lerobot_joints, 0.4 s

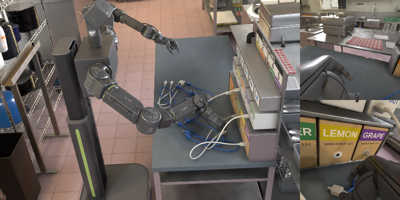R joints 61 38 -78 86 27 -65 112, 644 -189 58, 28 31 -91, 72 -70 -1, 15, tips 13 20 105, 13 59 105, 5 36 62, -8 34 55, -18 33 50. L joints 36 107 -52 135 39 -33 122, 446 355 228, 42 -50 -76, -77 -64 0, 17, tips 13 -19 104, 13 -60 105, 5 -37 62, -8 -34 56, -18 -33 50. Torso joints 719. Base. Camera 410 -1585 1178, -6 83 -55, 100 2 -9
{"right_j1.pos": 60.9, "right_j2.pos": 37.9, "right_j3.pos": -78.3, "right_j4.pos": 85.6, "right_j5.pos": 26.5, "right_j6.pos": -64.9, "right_j7.pos": 112.1, "right_grip.pos": 19, "right_thumb_x.pos": 13.1, "right_thumb_y.pos": 19.9, "right_thumb_z.pos": 104.6, "right_index_x.pos": 12.9, "right_index_y.pos": 58.8, "right_index_z.pos": 105.1, "right_middle_x.pos": 5.2, "right_middle_y.pos": 35.9, "right_middle_z.pos": 62.0, "right_ring_x.pos": -8.0, "right_ring_y.pos": 34.1, "right_ring_z.pos": 55.2, "right_little_x.pos": -17.8, "right_little_y.pos": 32.6, "right_little_z.pos": 50.1, "left_j1.pos": 36.0, "left_j2.pos": 107.3, "left_j3.pos": -51.9, "left_j4.pos": 134.9, "left_j5.pos": 38.6, "left_j6.pos": -32.8, "left_j7.pos": 121.9, "left_grip.pos": 21, "left_thumb_x.pos": 12.8, "left_thumb_y.pos": -18.6, "left_thumb_z.pos": 104.4, "left_index_x.pos": 12.9, "left_index_y.pos": -59.9, "left_index_z.pos": 105.4, "left_middle_x.pos": 5.4, "left_middle_y.pos": -36.8, "left_middle_z.pos": 62.0, "left_ring_x.pos": -8.3, "left_ring_y.pos": -34.3, "left_ring_z.pos": 56.1, "left_little_x.pos": -17.8, "left_little_y.pos": -32.8, "left_little_z.pos": 50.2, "t1.pos": 718.8, "forward.pos": 0.0, "left.pos": 0.0, "turn_left.pos": 0.0}

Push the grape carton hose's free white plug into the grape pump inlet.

{"right_j1.pos": 57.1, "right_j2.pos": 34.7, "right_j3.pos": -77.8, "right_j4.pos": 80.1, "right_j5.pos": 21.2, "right_j6.pos": -59.7, "right_j7.pos": 120.3, "right_grip.pos": 19, "right_thumb_x.pos": 13.2, "right_thumb_y.pos": 19.5, "right_thumb_z.pos": 104.4, "right_index_x.pos": 12.8, "right_index_y.pos": 58.4, "right_index_z.pos": 105.1, "right_middle_x.pos": 5.2, "right_middle_y.pos": 36.2, "right_middle_z.pos": 61.7, "right_ring_x.pos": -8.0, "right_ring_y.pos": 34.1, "right_ring_z.pos": 55.3, "right_little_x.pos": -17.3, "right_little_y.pos": 32.5, "right_little_z.pos": 49.8, "left_j1.pos": 36.0, "left_j2.pos": 107.3, "left_j3.pos": -51.9, "left_j4.pos": 134.9, "left_j5.pos": 38.4, "left_j6.pos": -32.8, "left_j7.pos": 122.0, "left_grip.pos": 21, "left_thumb_x.pos": 12.7, "left_thumb_y.pos": -18.8, "left_thumb_z.pos": 104.3, "left_index_x.pos": 12.7, "left_index_y.pos": -59.0, "left_index_z.pos": 105.4, "left_middle_x.pos": 5.3, "left_middle_y.pos": -36.9, "left_middle_z.pos": 61.9, "left_ring_x.pos": -8.3, "left_ring_y.pos": -34.2, "left_ring_z.pos": 56.2, "left_little_x.pos": -17.7, "left_little_y.pos": -32.8, "left_little_z.pos": 51.0, "t1.pos": 719.2, "forward.pos": 0.0, "left.pos": 0.1, "turn_left.pos": 0.0}
